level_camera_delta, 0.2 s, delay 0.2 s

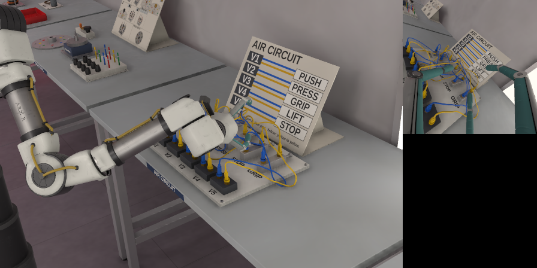R 55 691 1340, 33 32 89, 94 -2 -34, 93, tips 0 -54 199, 46 26 200, -46 26 200. Base. Camera 902, -3 48 88, 100 7 0

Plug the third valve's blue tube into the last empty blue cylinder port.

R480483503493499503505t500498500i503501500m497501500 B500500500
